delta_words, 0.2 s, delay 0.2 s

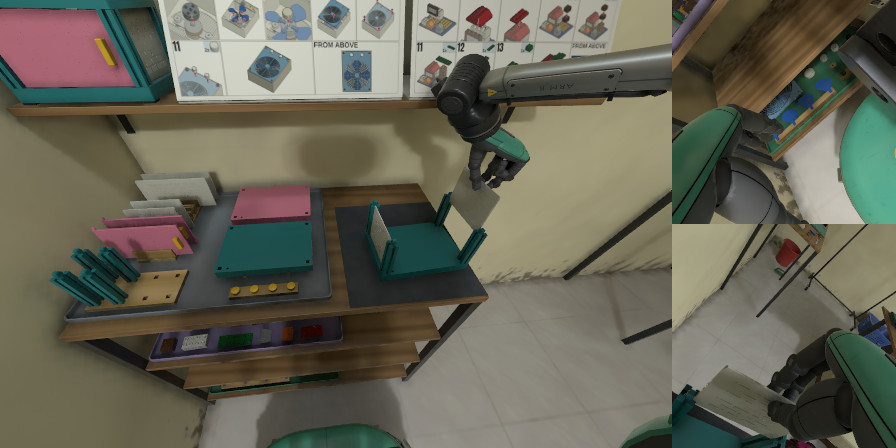R 308 271 404, 11 99 -1, 99 -11 11, 0, tips 15 39 124, 24 52 125, 5 54 125, -11 43 56, -22 42 51. L -248 813 -107, -7 100 3, 1 3 -100, 96, tips 15 12 123, 21 -106 124, 4 -106 125, -13 -107 122, -28 -104 102. Base. Head -6 36. Camera 1282, 1 70 72, 100 -2 0

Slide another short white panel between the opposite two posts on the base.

R down 6 open 1t503514495i498493497m500494497r500500500l500500500 L right 0t500500500i500500500m500500500r500500500 B500500500
